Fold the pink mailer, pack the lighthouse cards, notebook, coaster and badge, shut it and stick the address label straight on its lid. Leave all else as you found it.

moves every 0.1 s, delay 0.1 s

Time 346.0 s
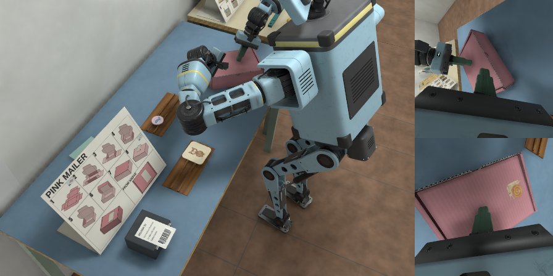C549 R531787613463589473408462499000e606702669 L515771581553568551451573453000e481738477

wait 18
R500500500
R500499500
R500498500
R501495500
R504487501
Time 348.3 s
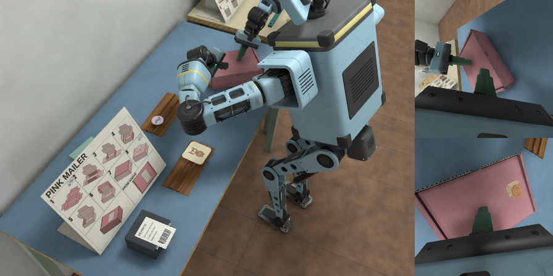C549 R531787613464589473408462499000e606702669 L515770581553568551451573453000e481738477

R507480503
R508477504
R508477504
R507477504
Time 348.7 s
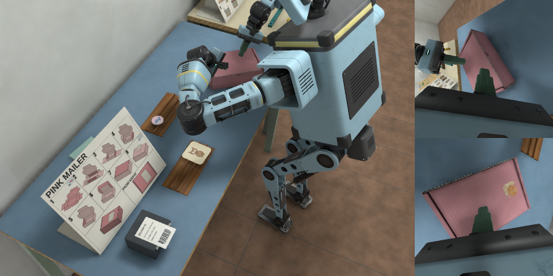C549 R534779614463589473408462499000e611698670 L515770581553568551451573453000e481738477

R507477504e514486501
R508477503
R508479502
R505487502
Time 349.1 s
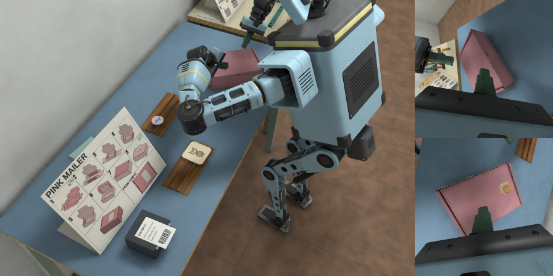C549 R537769616463589473408462499000e617693671 L515770581553568551451573453000e481738477

hold
hold
hold
hold
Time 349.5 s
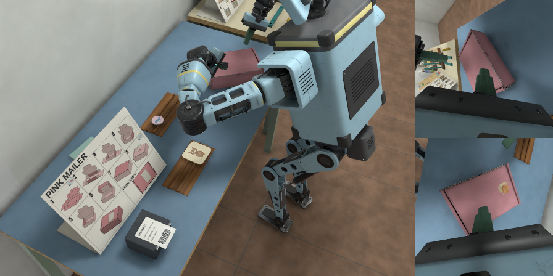C549 R538766616463589473408462499000e620692671 L515771581553568551451573453000e481738477

hold
B498502501
B495505502
B491509504
B488513506
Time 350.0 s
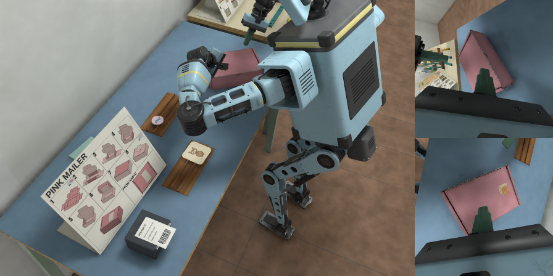C549 R538766615464589472408462499000e619692670 L515771580553568551451573452000e481738475

B484517508
R500500499 B481520509
B478523510
B475526512
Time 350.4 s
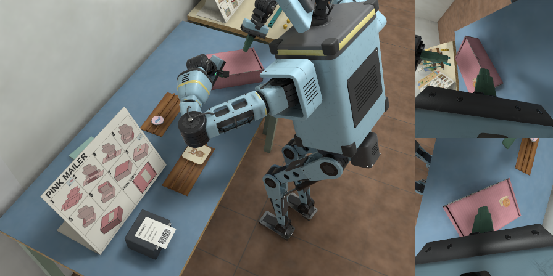C549 R537766602464589472408462497000e617692661 L514771567551568552452573451000e483738463

B472529513
B470531514
B468533515
B466535516
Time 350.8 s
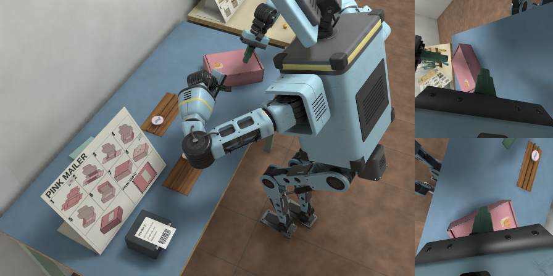C549 R535766581465589470408462493000e613692644 L514770545549568554454573449000e487738441

B465537516
B464538517
B463538517
B462538518
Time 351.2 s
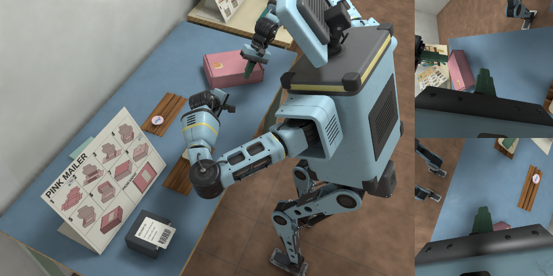C549 R534766555467589469408462488000e609692622 L515771518546568557457573447000e493738413

B463538518
B464537517
B464537516
B465536516
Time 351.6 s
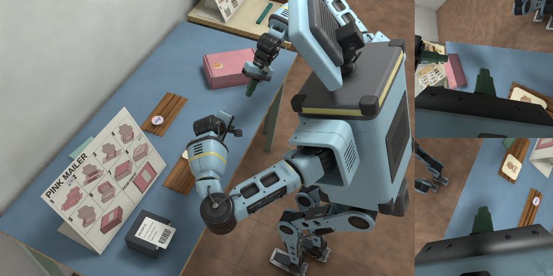C549 R535766528469589467409462484000e606692599 L517770490543568559460573445000e501738384

B467534516
B469532515
B471530514
B474527512
